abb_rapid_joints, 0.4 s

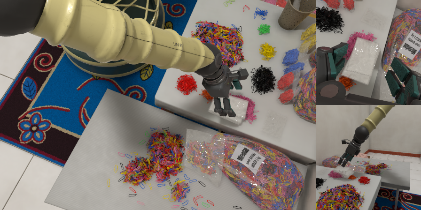R joints 101 2 45 99 -133 -28 82, 711 222 101, 36 41 -84, 75 -66 1, 90. Torso joints 357. Camera 892 -132 892, -31 15 -94, 39 92 2
MoveAbsJ [100.7,2.1,45.2,98.5,-133.3,-27.7,81.7], vmax, fine, tool0;
g_MoveTo 89.9;
Set_torso [356.8];

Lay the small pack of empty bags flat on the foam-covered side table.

MoveAbsJ [96.9,-1.2,44.8,92.5,-133.4,-27.3,81.5], vmax, fine, tool0;
g_MoveTo 79.8;
